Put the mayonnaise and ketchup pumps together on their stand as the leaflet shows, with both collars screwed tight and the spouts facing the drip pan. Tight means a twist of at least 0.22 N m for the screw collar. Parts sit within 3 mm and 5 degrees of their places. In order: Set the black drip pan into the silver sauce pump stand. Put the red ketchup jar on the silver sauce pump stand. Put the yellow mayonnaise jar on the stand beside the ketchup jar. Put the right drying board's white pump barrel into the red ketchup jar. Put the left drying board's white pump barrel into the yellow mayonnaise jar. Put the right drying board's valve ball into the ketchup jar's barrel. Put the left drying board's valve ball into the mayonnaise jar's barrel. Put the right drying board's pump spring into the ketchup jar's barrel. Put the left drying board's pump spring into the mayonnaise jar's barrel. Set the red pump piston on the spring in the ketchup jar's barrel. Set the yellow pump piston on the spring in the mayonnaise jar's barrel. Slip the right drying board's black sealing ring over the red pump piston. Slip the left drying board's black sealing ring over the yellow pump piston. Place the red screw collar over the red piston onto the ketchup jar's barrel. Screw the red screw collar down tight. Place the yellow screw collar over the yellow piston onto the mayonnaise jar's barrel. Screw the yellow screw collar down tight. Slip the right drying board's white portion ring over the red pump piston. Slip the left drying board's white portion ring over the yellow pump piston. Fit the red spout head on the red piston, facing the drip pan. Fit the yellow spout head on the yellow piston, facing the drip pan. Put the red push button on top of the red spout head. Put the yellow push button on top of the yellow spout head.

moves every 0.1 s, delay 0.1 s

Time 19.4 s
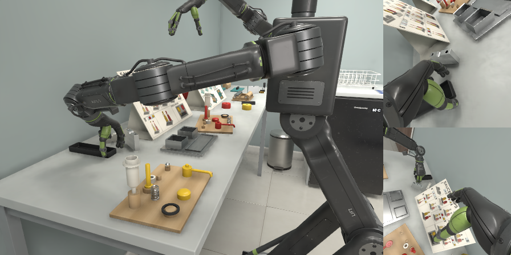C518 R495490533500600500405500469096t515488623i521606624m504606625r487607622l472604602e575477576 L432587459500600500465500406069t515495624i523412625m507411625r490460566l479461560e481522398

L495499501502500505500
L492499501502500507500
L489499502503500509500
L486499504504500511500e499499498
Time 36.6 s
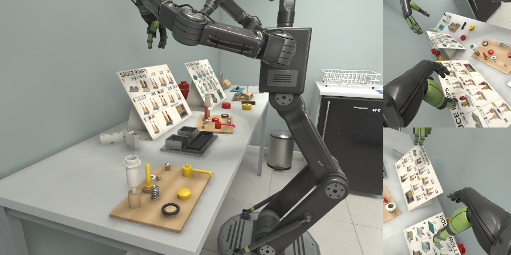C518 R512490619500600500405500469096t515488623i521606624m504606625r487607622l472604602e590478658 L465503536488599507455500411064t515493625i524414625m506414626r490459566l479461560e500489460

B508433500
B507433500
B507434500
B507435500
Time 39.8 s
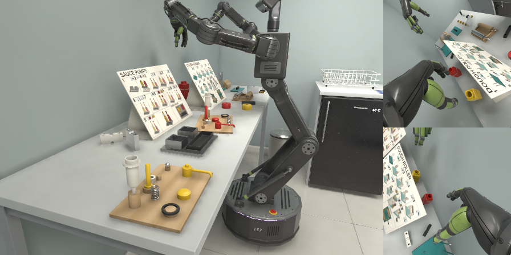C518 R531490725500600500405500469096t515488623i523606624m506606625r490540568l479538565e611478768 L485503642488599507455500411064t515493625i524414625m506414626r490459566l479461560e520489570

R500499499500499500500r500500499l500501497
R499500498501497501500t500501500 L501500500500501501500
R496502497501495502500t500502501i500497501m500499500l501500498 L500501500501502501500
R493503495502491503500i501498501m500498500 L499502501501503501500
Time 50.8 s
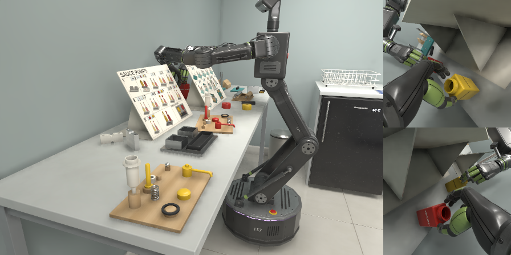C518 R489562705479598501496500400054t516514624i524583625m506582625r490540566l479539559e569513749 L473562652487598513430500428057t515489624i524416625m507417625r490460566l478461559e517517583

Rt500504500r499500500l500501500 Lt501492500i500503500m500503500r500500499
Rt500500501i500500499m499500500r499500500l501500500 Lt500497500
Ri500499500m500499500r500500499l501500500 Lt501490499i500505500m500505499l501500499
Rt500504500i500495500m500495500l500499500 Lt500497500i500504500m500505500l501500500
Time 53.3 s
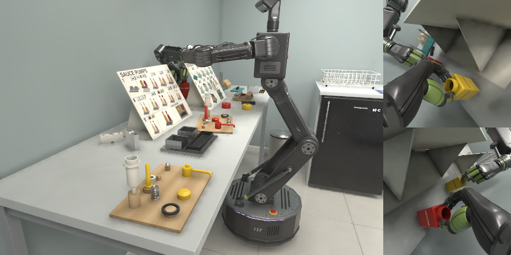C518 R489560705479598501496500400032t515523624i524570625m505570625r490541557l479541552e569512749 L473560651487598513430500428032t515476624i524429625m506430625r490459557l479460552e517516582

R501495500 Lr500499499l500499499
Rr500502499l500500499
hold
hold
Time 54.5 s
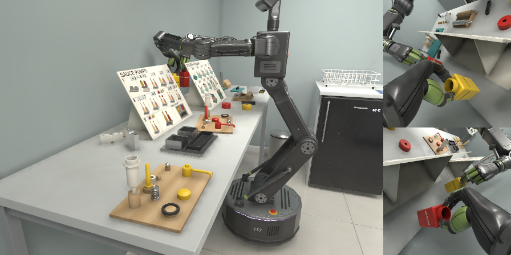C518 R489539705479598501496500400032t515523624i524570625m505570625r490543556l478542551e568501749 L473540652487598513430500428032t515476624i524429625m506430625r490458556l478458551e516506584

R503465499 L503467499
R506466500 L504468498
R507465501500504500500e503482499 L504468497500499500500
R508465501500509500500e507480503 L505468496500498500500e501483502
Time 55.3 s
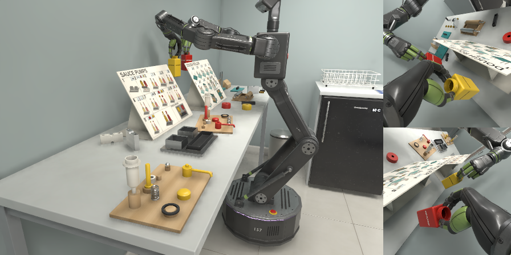C518 R494510706480598504478500402032t515523624i524570625m505570625r490543556l478542551e573486751 L476514649485598513435500424032t515476624i524429625m506430625r490458556l478458551e517493582

R512469502500511500500 L509470493500496500500
R513468501500511500500 L509469493500495500500
R514472501500513500500 L509471491500495500500
R514475501500514500500 L510471490500495500500
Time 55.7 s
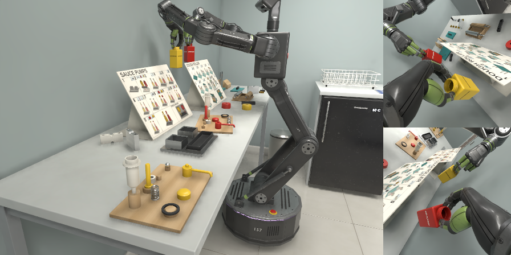C518 R499498707481598508461500408032t515523624i524570625m505570625r490543556l478542551e578480753 L479502646485598511441500419032t515476624i524429625m506430625r490458556l478458551e518487579

R515478502500515500500 L511473486500494500500
R516479502500516500500 L511475483500493500500e506489485
R515481502500515500500t501528491m501486495 L511478482500493500500e507490483
R513483502500513500500 L510480482500493500500
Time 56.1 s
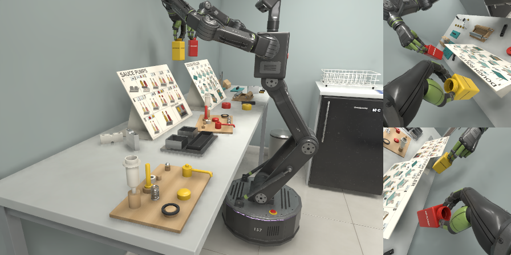C518 R505489708483598512441500419032t515523624i524570625m506570625r490543556l478542551e585474755 L483491639483598510449500414032t515476624i524429625m506430625r490458556l478458551e521483573

R510489501500510500500 L508485485500494500500
R507493501500506500500e506492500 L506489490500496500500
R504496501e503495499 L504494495
R502497500
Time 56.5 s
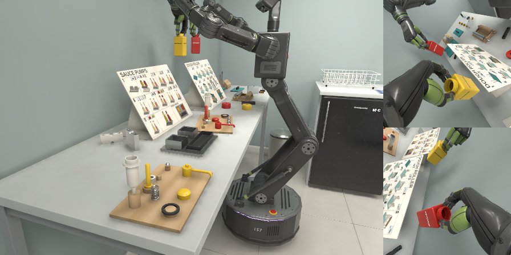C518 R508486709485598513433500425032t514523624i524570625m507571625r490543556l478542551e588471756 L485487634483598509454500411032t515476624i524429625m506430625r490458556l478458551e522481569

hold
hold
hold
B499502500
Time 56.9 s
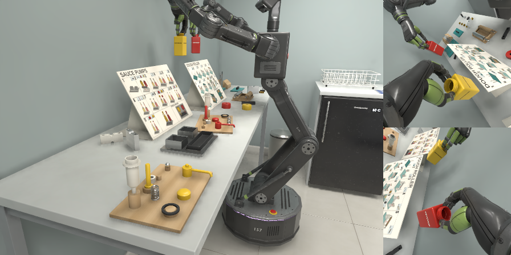C518 R508486709485598513433500425032t514523624i524570625m507571625r490543556l478542551e588471756 L485487635483598509454500411032t515476624i524429625m506430625r490458556l478458551e522481569

B498507500
B496512500
R501498496501501500500 B495518500
B493523500
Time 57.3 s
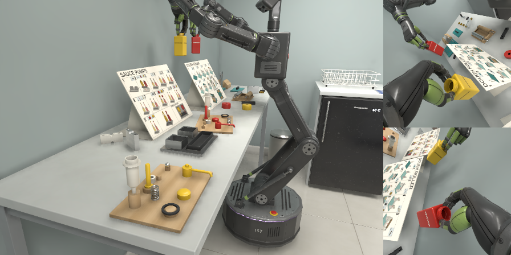C518 R508486705485598513433500426032t514523624i524570625m507571625r490543556l478542551e588471751 L485487631483598508454500411032t515476624i524429625m506430625r490458556l478458551e522481564

B491529500
Rt503528491 B490533500
B489537500
B487541500
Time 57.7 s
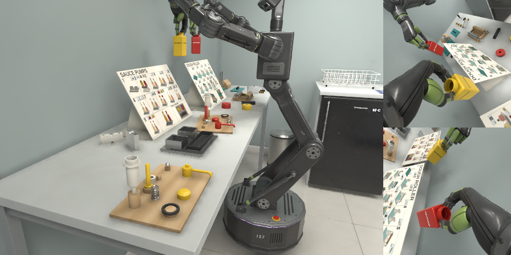C518 R508486689485598514433500426032t514523624i524570625m507571625r490543556l478542551e588471736 L485487615483598509454500411032t515476624i524429625m506430625r490458556l478458551e522481549

B486546500
B485549500
B484553501
B482557501
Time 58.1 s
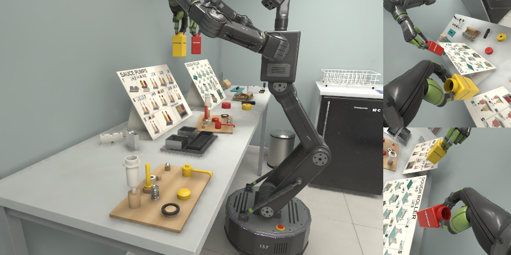C518 R508486668485598514433500426032t514523624i524570625m507571625r490543556l478542551e588471714 L485487594483598509454500411032t515476624i524429625m506430625r490458556l478458551e523481527

B482559500
B482560500
B481563500
B480566500
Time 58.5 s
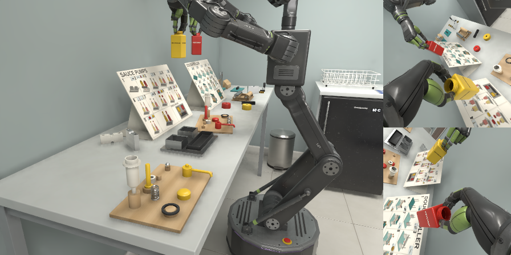C518 R508486640485598514433500426032t514523624i524570625m507571625r490543556l478542551e588471687 L485487566483598509454500411032t515476624i524429625m506430625r490458556l478458551e523481500

Rt504528491 B480566500
B480567500
B479567500
B479567500
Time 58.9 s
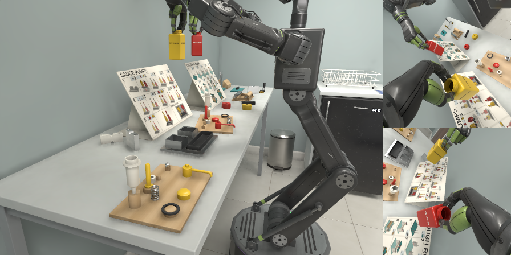C518 R508486614485598514433500426032t516523624i524570625m507570625r490543556l478542551e588471664 L485487539483598509454500411032t515476624i524429625m506430625r490458556l478458551e522481477

B480567500
B480566500
B480564501
B480564501
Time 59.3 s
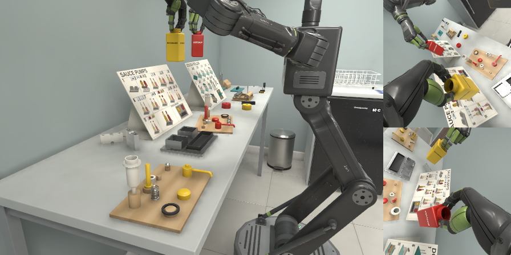C518 R508486583485598514433500426032t516523624i524570625m507570625r490543556l478542551e588471634 L485487509483598509454500411032t515476624i524429625m506430625r490458556l478458551e523481447

B481562500
B482559500
B483555500
B484553500
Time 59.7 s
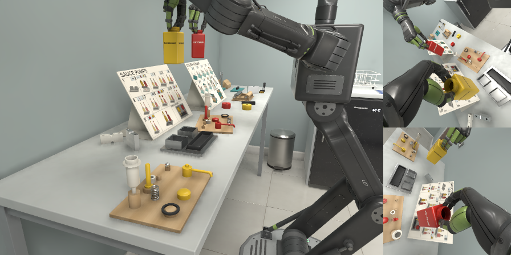C518 R508486552485598514433500426032t516523624i524570625m507570625r490543556l478542551e588471600 L485487478483598509455500411032t515476624i524429625m506430625r490458556l478458551e523481413

B485550500
B486546500
B487541500
B489537500
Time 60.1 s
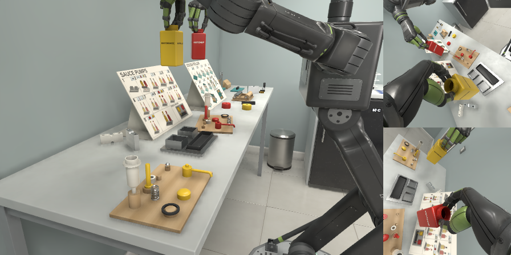C518 R508486531485598514433501426032t516523624i524570625m507570625r490543556l478542551e588471579 L485487457483598509455500411032t515476624i524429625m506430625r490458556l478458551e523481392

B490533500
B492528500
B493523500
B495518500
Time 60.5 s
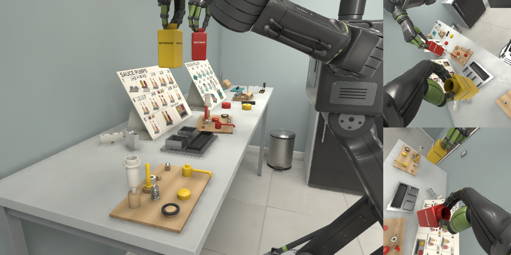C518 R508486519485598514433501426032t516523624i524570625m507570625r490543556l478542551e588471566 L485487444483598509454500411032t515476624i524429625m506430625r490458556l478458551e523481379

B496513500
B498507500
hold
hold
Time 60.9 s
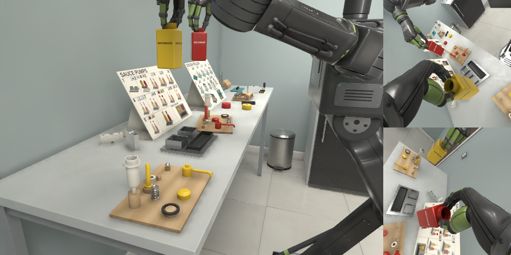C518 R508486515485598514433500426032t516523624i524570625m507570625r490543556l478542551e588471562 L485487441483598509455500411032t515476624i524429625m506430625r490458556l478458551e523481375

hold
hold
hold
R500504496500502500500 L501502498
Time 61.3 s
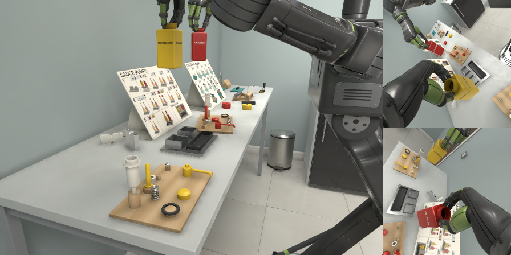C518 R508486516485598514433500426032t516523624i524570625m507570625r490543556l478542551e588471562 L485487442483598509454500411032t515476624i524429625m506430625r490458556l478458551e523481375

R499511495500504500500 L500505499
R497521494500506500500 L499510501
R495527492500507500500 L499515503
R494533490499509500500t501528491m499486495 L498519503
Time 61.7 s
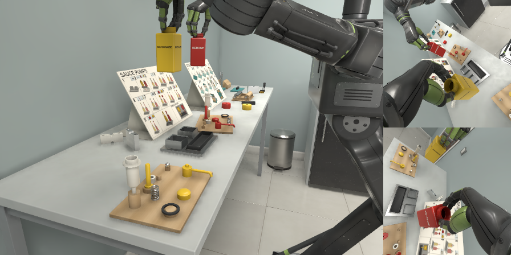C518 R507493513486598515428500430032t516523624i524570625m507570625r490543556l478542551e587472563 L485490441483598509455500411032t515476624i524429625m506430625r490458556l478458551e522483375

R494534488499510500500e496506500 L497522502
R494535488500510500500e494504498 L498524501
R494534488500510500500e491505497 L498524501
R493534488499510500500e489507495 L497523502
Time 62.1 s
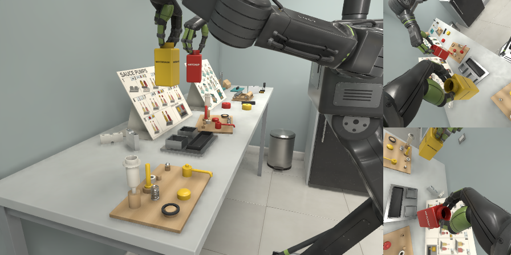C518 R503510508489598516418500443032t515523624i524570625m506571625r490543556l478542551e585476563 L483502443483598509454500411032t515476624i524429625m506430625r490458556l478458551e522490372

R493534488499510500500e487507494 L496524502
R493535488500509500500e486507492 L496524502
R493534489500509501500 L497523502
R495532491500509500500 L498525502
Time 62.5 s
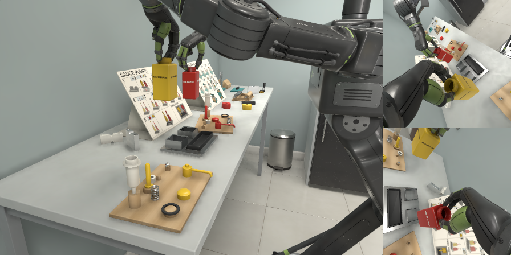C518 R499526503492598517411500455032t515523624i524570625m506571625r490543556l478542551e579479560 L480513443483598509455500411032t515476624i524429625m506430625r490458556l478458551e521496371

R496527493500508500500 L498524502501500500500
R498525495500505500500 L497524503e499510499
R500522498 L497523503
R501521500 L497522503
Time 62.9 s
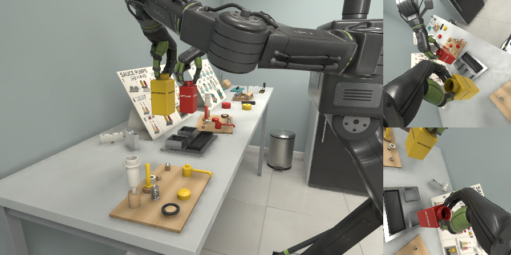C518 R498537501493598518407500463032t515523624i524570625m506571625r490543556l478542551e575482558 L479524445483598510455501411032t515476624i524429625m506430625r490458556l478458551e521500370

R502521500 L497523502
R502520500 L498520502
R502519500 L499516502
R502516500 L500510501
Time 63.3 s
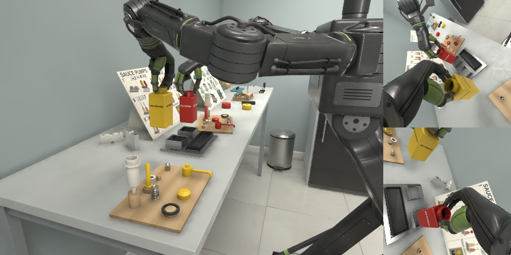C518 R498546501493598518407500463032t515523624i524570625m506571625r490543556l478542551e574487559 L477533445483598509455501411032t515476624i524429625m506430625r490458556l478458551e521505370

R502513500 L500507501
R501506500e498502499
R501501500e499499498
Re500499499 L502498500
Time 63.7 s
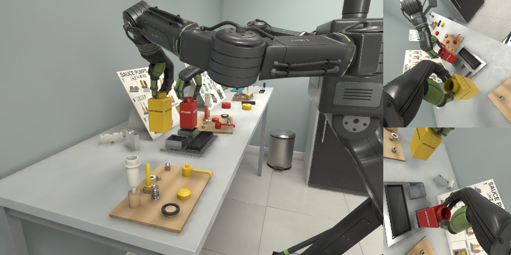C518 R498550501493598518407500463032t515523624i524570625m506571625r490543556l478542551e573488559 L476535446483598509455501411032t515476624i524429625m506430625r490458556l478458551e521506370

hold
hold
hold
R500501501
R499504501
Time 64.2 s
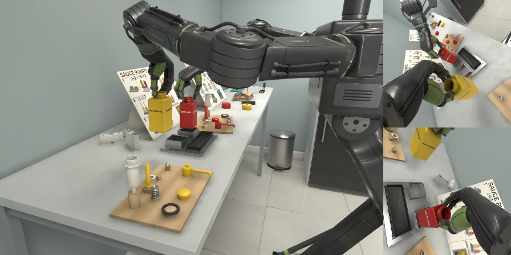C518 R498550501493598518407500463032t515523624i524570625m506571625r490543556l478542551e573488558 L477535445483598510455501411032t515476624i524429625m506430625r490458556l478458551e521506370

R499507500499500501500
R501509500
R502511500
R502512499
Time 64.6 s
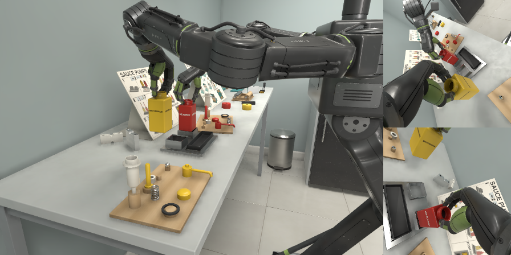C518 R497554501493598517407499463032t515523624i524570625m506571625r490543556l478542551e573491559 L477535445483598510455501411032t515476624i524429625m506430625r490458556l478458551e521506370

R501510499
R501508500
R500506501
R501505501
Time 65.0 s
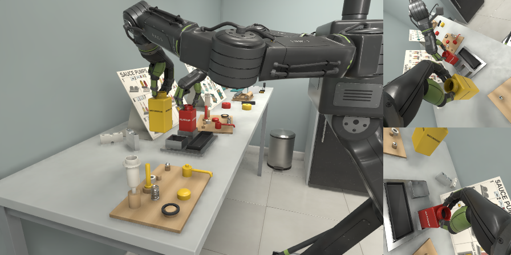C518 R497559501493598517407499463032t515523624i524570625m506571625r490543556l478542551e572493559 L477535446483598510455501411032t515476624i524429625m506430625r490458556l478458551e521506370

hold
R501500500
R501499500
hold
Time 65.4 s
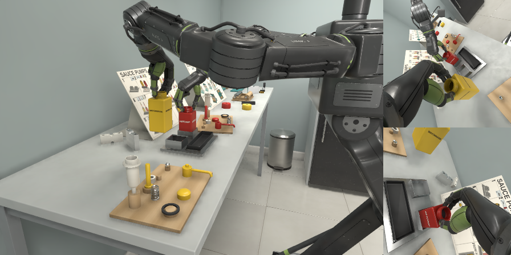C518 R497560501493598517407499463032t515523624i524570625m506570625r490543556l478542551e572494559 L477535445483598509455501411032t515476624i524429625m506430625r490458556l478458551e521506370

Rt502521494i498489497m500489496
Rt501507499i499496499m500496499
Rt500499500i500501500m500501500
Rt500497500i500503500m500503500
Rt500496500i500505500m500505500
Rt500489500i500512500m500512500r500498504l500499504
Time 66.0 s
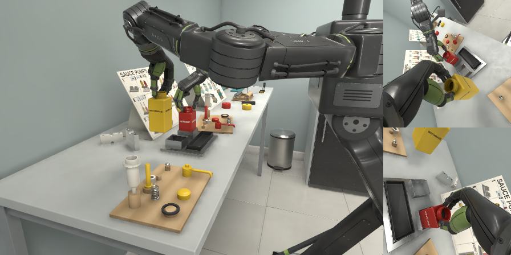C518 R497560501493598517407499463037t515520624i524572625m506573625r490543556l478542551e572494559 L477535446483598509455501411032t515476624i524429625m506430625r490458556l478458551e521506370

Ri500509500m501509500l500499503
Rt500494500m501505500r500498507l501498506
Rt500499500r500500504l501499503
Rt500501500r500500503
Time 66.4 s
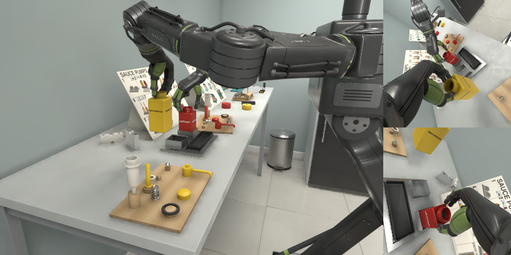C518 R497560501493598517407499463056t515511625i524582625m506582625r490541561l478540555e572494559 L477535445483598510455501411032t515476624i524429625m506430625r490458556l478458551e521506370

R501498500r500500502l500500502
R501493500r500500502 L503498503
R501486500r500500502 L504498506e498496504
R502478501r500500502l500500502 L504498508
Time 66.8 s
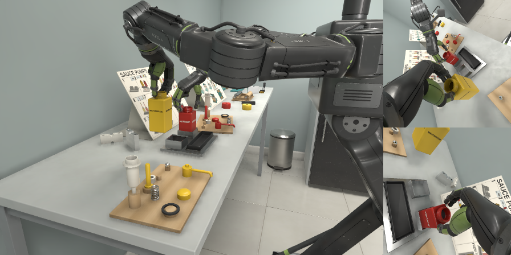C518 R497558501493598517407499463055t515512625i524582625m507582625r490541564l478539558e572493559 L477535446483598510455501411032t515476624i524429625m506430625r490458556l478458551e521506370

R502473502 L504498508
R504475508r500499501 L504499508
R506478516499500499500e513489508 L503499508
R510484528498499498500e521494516 L503499508
